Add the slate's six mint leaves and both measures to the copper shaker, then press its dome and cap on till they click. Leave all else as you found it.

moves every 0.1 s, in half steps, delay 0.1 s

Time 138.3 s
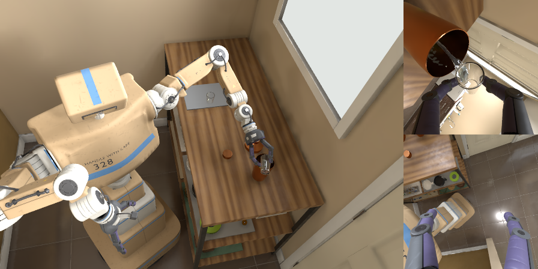C554 R458745330529595510492513401126t500426646i500574647e385691321 L587785419543539419566425499035t500526645i500474646e529726514

L502496508464484508500
L501494510465484506500
L499496509472488503500
L499496504483492501500
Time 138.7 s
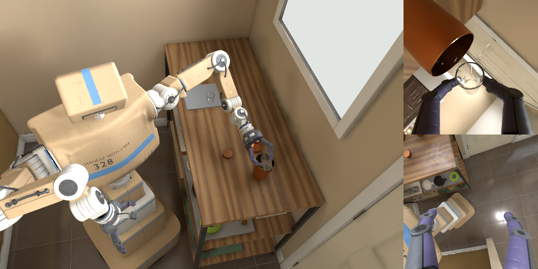C554 R458745330529595510492513401126t500426646i500574647e385691321 L588785420550523416569430521035t500526645i500474646e530731514

hold
hold
hold
hold
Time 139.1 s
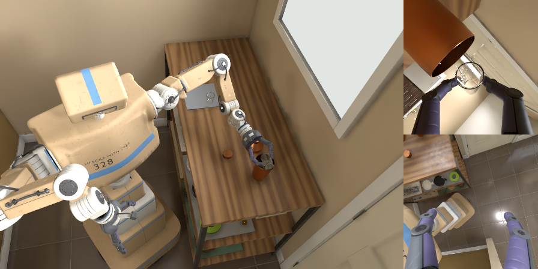C554 R458745330529595510492513401126t500426646i500574647e385691321 L589784421554515417568434532035t500526645i500474646e531734513

hold
hold
hold
hold
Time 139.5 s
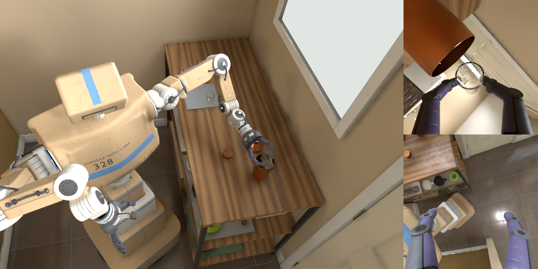C554 R458745330529595510492513401126t500426646i500574647e385691321 L589784421554515417568434532035t500526645i500474646e531734513

hold
hold
hold
hold
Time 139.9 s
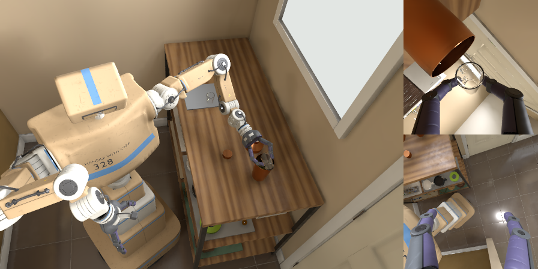C554 R458745330529595510492513401126t500426646i500574647e385691321 L589784421554515417568434532035t500526645i500474646e531734513

hold
L495496497513506499500
L493496493525512497500
L491496492532516495500
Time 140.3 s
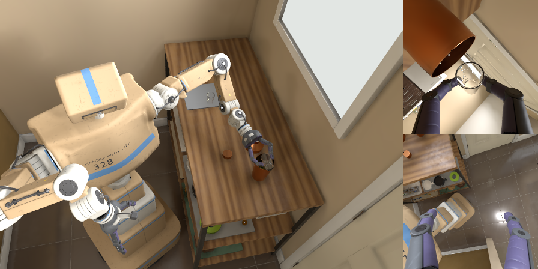C554 R458745330528595510492513401126t500426646i500574647e385691321 L589785421552518417568433529035t500526645i500474646e531733513

L493498493533516493500
L493498493534516491500
L493496493534516491500
L492494495534516491500
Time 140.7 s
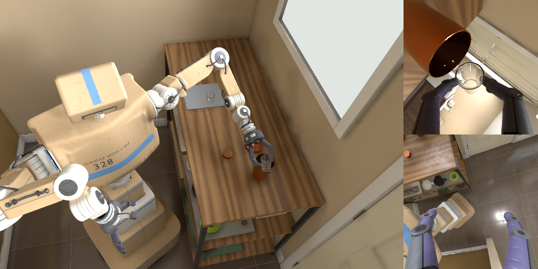C554 R458745330529595510492513401126t500426646i500574647e385691321 L587785419544535417566425504035t500526645i500474646e529727514

L489494495534514491500
L487490506534512491500
L484486521533508493500
L480484549532496499500
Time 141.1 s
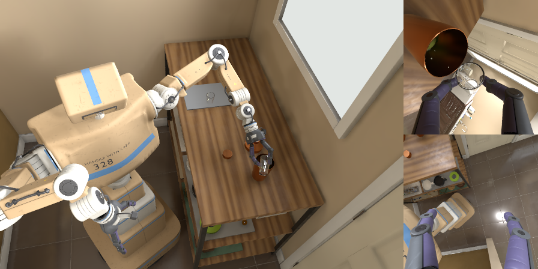C554 R458745330528595510492513401126t500426646i500574647e385691321 L586785418539552424561424479035t500526645i500474646e528724514

L476486577532486506500
L473490592531480508500
L472496594530478510500
L473500592531478511500
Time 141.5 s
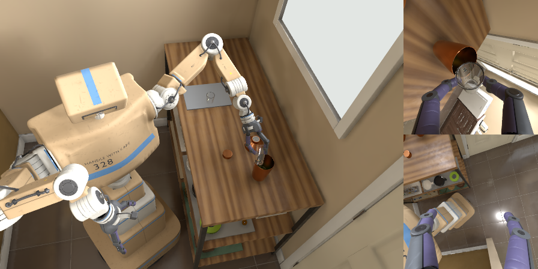C554 R458745330528595510492513401126t500426646i500574647e385691321 L582784433542569441565431466035t500526645i500474646e521710515

L474502591531480511500
L474504591532480509500
L475504593532478509500
L474506595532478509500
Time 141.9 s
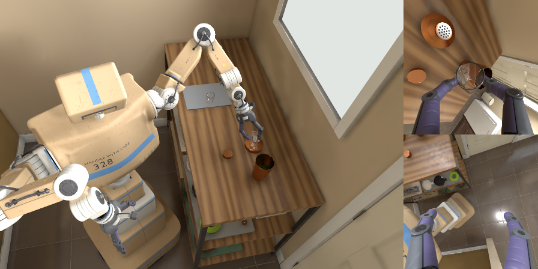C554 R458745330528595510492513401126t500426646i500574647e385691321 L577785453544582464574444463035t500526645i500474646e513699514

L474506591530478510500e485472483
L474508591531478511500e494488491
L476508592532478509500e503502499
L476510592532478509500e509498494
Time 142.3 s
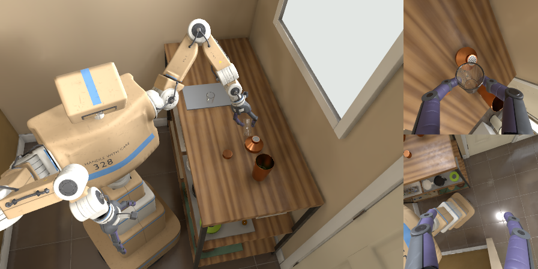C554 R458745330529595510492513401126t500426646i500574647e385691321 L571787473542590491583458465035t500526645i500474646e508693512

L476512592532478509500
L474514591532478509500
L474514591532478509500
L477516590531478508500
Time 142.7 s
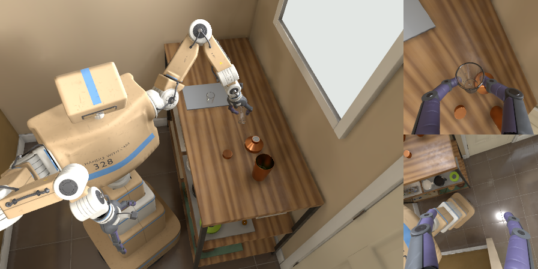C554 R458745330529595510492513401126t500426646i500574647e385691321 L567790493535592518591471470035t500526645i500474646e510692509

L476518592531478508500
L476518592532478509500
L476518592532478509500
L477520590532478509500
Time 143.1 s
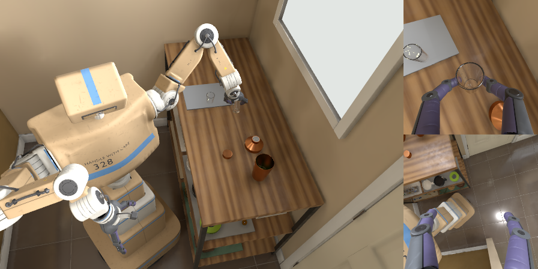C554 R458745330529595510492513401126t500426646i500574647e385691321 L562794513524587543596483480035t500526645i500474646e516693505

L477524590532478509500
L475526589531480508500
L475530589531480508500e554556480
L478534586531480508500e555566481
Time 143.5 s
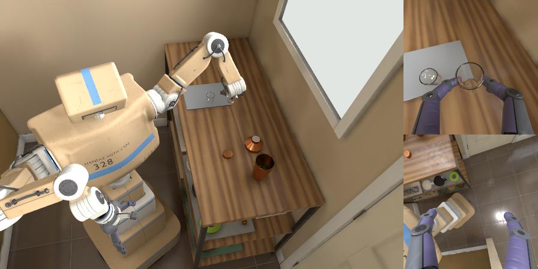C554 R458745330529595510492513401126t500426646i500574647e385691321 L557799532510576564599493492035t500526645i500474646e525700502

L479536580529480507500
L481538569523484505500
L483540556517490504500
L487536535509494501500
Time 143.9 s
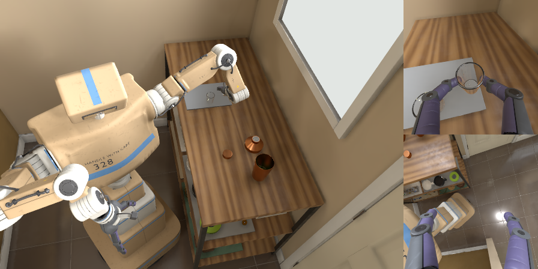C554 R458745330529595510492513401126t500426646i500574647e385691321 L553807550497562578600499505035t500526645i500474646e535714500

L492530519504498501500
L496516507
hold
hold
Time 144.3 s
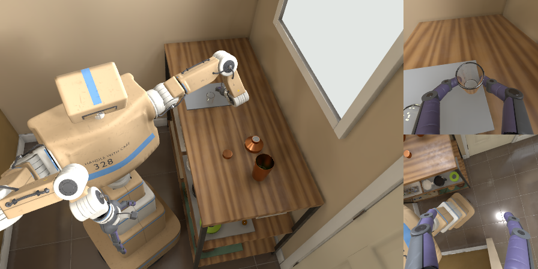C554 R458745330529595510492513401126t500426646i500574647e385691321 L552813555494559581600500508035t500526645i500474646e536723502

Lt500485495i500522493
Lt500493498i500510497
Lt500501500i500499500
Lt500503500i500498500
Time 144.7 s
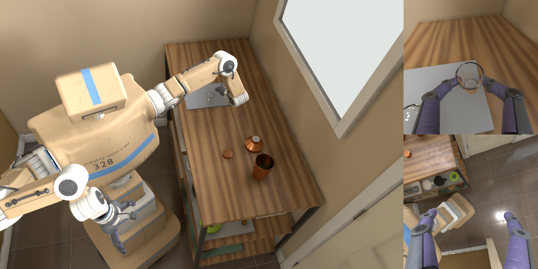C554 R458745330529595510492513401126t500426646i500574647e385691321 L552813555494559581600500507035t500526645i500474646e536723502

Lt500504500i500496500
Lt500512500i500488500
hold
Li500492500
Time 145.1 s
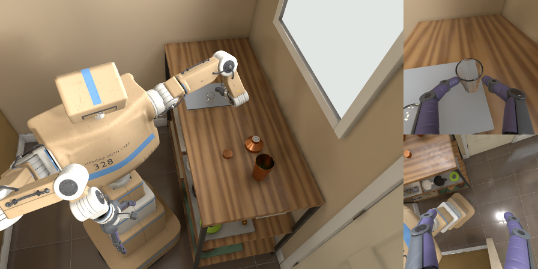C554 R458745330528595510492513401126t500426646i500574647e385691321 L552813555494559581600500507047t500532646i500469646e536723502

Li500497500
hold
hold
hold
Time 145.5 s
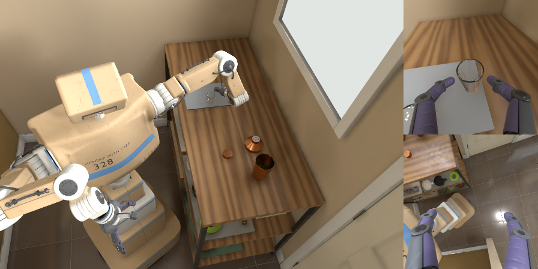C554 R458745330529595510492513401126t500426646i500574647e385691321 L552813555494559581600500507062t500539646i500461646e536723502

hold
hold
hold
hold
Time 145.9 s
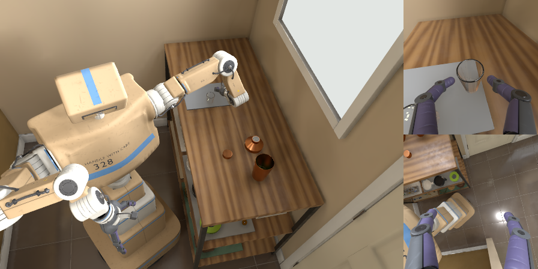C554 R458745330529595510492513401126t500426646i500574647e385691321 L552813555494559581600500507062t500539646i500461646e536723502

hold
hold
hold
hold
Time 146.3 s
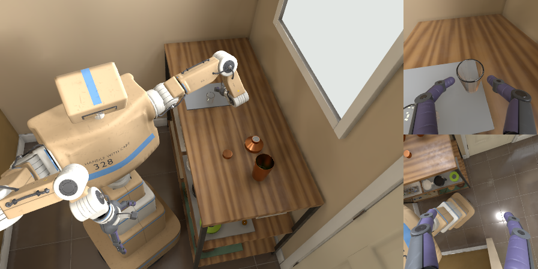C554 R458745330529595510492513401126t500426646i500574647e385691321 L552813555494559581600500507062t500539646i500461646e536723502

hold
hold
hold
hold
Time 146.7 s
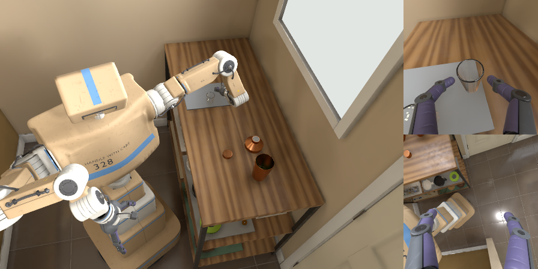C554 R458745330529595510492513401126t500426646i500574647e385691321 L552813555494559581600500507062t500539646i500461646e536723502

hold
hold
hold
hold
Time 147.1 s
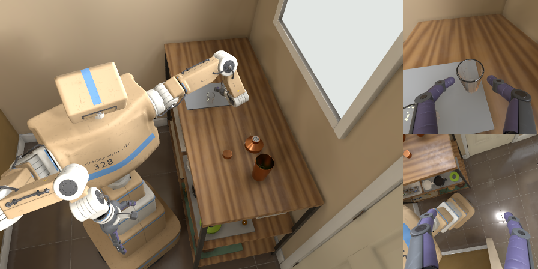C554 R458745330529595510492513401126t500426646i500574647e385691321 L552813555494559581600500507062t500539646i500461646e536723502

hold
hold
hold
hold
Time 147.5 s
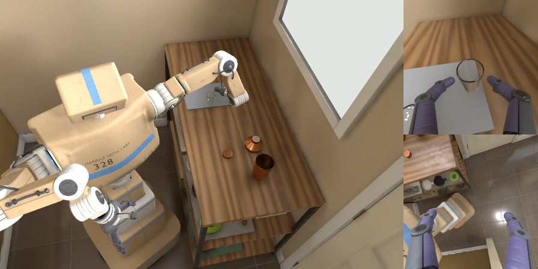C554 R458745330529595510492513401126t500426646i500574647e385691321 L552813555494559581600500507062t500539646i500461646e536723502

hold
hold
hold
hold
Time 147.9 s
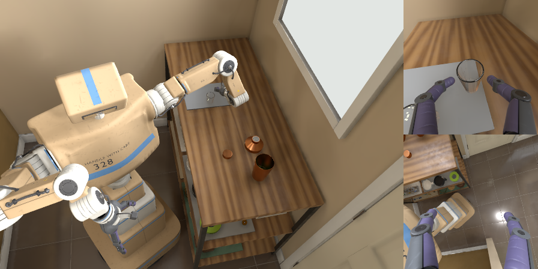C554 R458745330529595510492513401126t500426646i500574647e385691321 L552813555494559581600500507062t500539646i500461646e536723502

hold
hold
hold
hold
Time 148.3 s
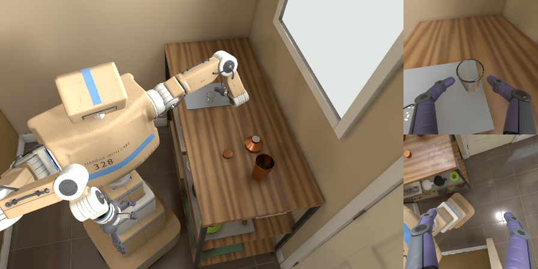C554 R458745330529595510492513401126t500426646i500574647e385691321 L552813555494559581600500507062t500539646i500461646e536723502

hold
hold
hold
hold
